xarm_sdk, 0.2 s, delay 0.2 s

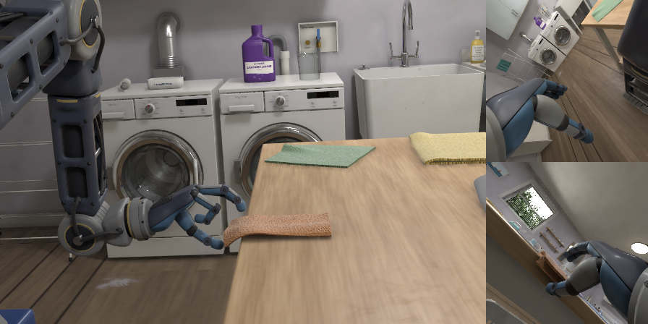R 641 -369 14, 0 -85 -53, 0 -53 85, 57, tips 13 4 104, 19 74 105, 5 74 105, -8 34 56. L 641 -40 215, 0 0 -100, -100 0 0, 81, tips 13 10 103, 18 -89 104, 3 -89 105, -11 -90 102. Camera -290 -481 318, 97 9 -22, 7 -100 -6
right.set_servo_cartesian([641.3, -368.6, 13.5, 121.7, -0.1, -0.3])
right.set_gripper_position(598)
right.move_thumb(12.8, 4.4, 104.4)
right.move_index(19.5, 73.5, 105.4)
right.move_middle(5.3, 73.8, 105.3)
right.move_ring(-8.3, 33.7, 56.0)
left.set_servo_cartesian([640.8, -40.4, 215.5, 179.9, 0.0, -90.0])
left.set_gripper_position(850)
left.move_thumb(12.6, 10.3, 103.3)
left.move_index(17.8, -89.0, 104.3)
left.move_middle(3.4, -89.5, 105.3)
left.move_ring(-10.6, -90.1, 102.1)

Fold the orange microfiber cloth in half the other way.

right.set_servo_cartesian([641.2, -374.3, 8.4, 120.1, 0.1, -0.3])
right.set_gripper_position(602)
right.move_thumb(13.0, 4.3, 104.4)
right.move_index(19.5, 73.6, 105.4)
right.move_middle(5.3, 74.0, 104.7)
right.move_ring(-8.0, 33.7, 56.0)
left.set_servo_cartesian([640.9, -40.6, 215.4, 179.9, 0.0, -90.0])
